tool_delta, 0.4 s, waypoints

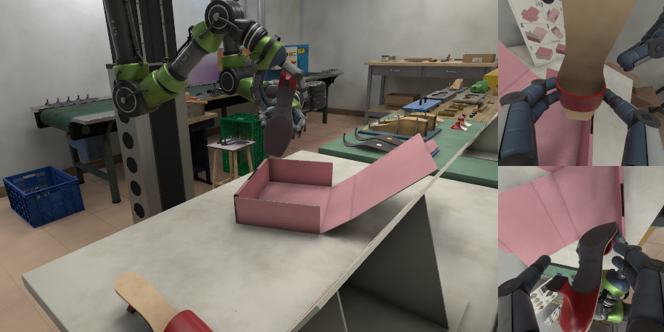R 80 135 844, 34 94 10, -82 24 53, 92, tips 0 -55 145, 12 55 147, -12 54 147. L 72 215 877, -25 31 -92, -96 -21 19, 59, tips 0 38 144, 12 -39 147, -12 -37 146. Base. Camera 1213, -1 34 94, 100 4 0

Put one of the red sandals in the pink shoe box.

R543502470504503512501t500500500i500500500m500501500 L500500500500500500485t500465489i500530493m500530492 B500500500
